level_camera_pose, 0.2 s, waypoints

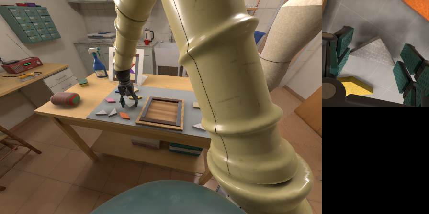R -206 457 554, 0 100 0, -100 0 -8, 73. Base. Head -22 41. Camera 1361, 0 66 75, 100 0 0
R448614389500600500400500492073 B500500500 E500500

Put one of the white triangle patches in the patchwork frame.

R460604390500600500400500493070 B500500501
